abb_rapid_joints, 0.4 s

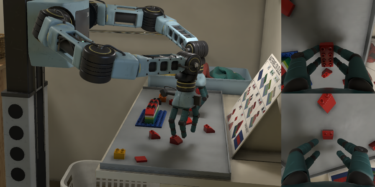R joints 68 47 -76 91 75 -88 -23, 511 -235 58, 0 0 -100, 42 91 0, 45, tips 19 -31 131, 19 31 131, -19 31 131, -19 -31 131. L joints 88 21 -106 75 -87 73 44, 535 92 48, 0 0 -100, 99 -15 0, 25, tips 19 17 130, 19 -24 131, -19 -22 131, -19 19 130. Torso joints 683. Base. Camera 552 -1675 559, -12 96 -26, 99 13 3
T_ROB_R: MoveAbsJ [68.1,47.0,-76.2,90.6,75.0,-87.6,-22.9], vmax, fine, tool0;
T_ROB_R: g_MoveTo 45.5;
T_ROB_R: Set_thumb [18.7,-31.0,131.1];
T_ROB_R: Set_index [18.6,30.7,131.3];
T_ROB_R: Set_middle [-18.6,31.3,131.2];
T_ROB_R: Set_ring [-18.6,-30.7,131.2];
T_ROB_L: MoveAbsJ [88.3,21.2,-106.2,74.7,-87.1,73.2,44.4], vmax, fine, tool0;
T_ROB_L: g_MoveTo 24.6;
T_ROB_L: Set_thumb [18.6,17.0,129.6];
T_ROB_L: Set_index [18.6,-23.8,130.7];
T_ROB_L: Set_middle [-18.6,-22.3,130.7];
T_ROB_L: Set_ring [-18.6,18.6,130.2];
Set_torso [682.5];
Set_base [0.0,0.0,0.0];

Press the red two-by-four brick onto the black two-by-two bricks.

T_ROB_R: g_MoveTo 45.8;
T_ROB_R: Set_thumb [18.8,-30.8,131.4];
T_ROB_R: Set_index [18.6,31.0,131.4];
T_ROB_R: Set_middle [-18.6,31.2,131.6];
T_ROB_R: Set_ring [-18.6,-31.0,131.3];
T_ROB_L: MoveAbsJ [89.2,21.5,-105.7,75.2,-86.6,74.2,44.5], vmax, fine, tool0;
T_ROB_L: g_MoveTo 10.2;
T_ROB_L: Set_thumb [18.6,-9.1,116.4];
T_ROB_L: Set_index [18.6,18.3,107.0];
T_ROB_L: Set_middle [-18.6,19.2,105.9];
T_ROB_L: Set_ring [-18.6,-20.2,105.7];
Set_base [-0.1,0.0,0.0];
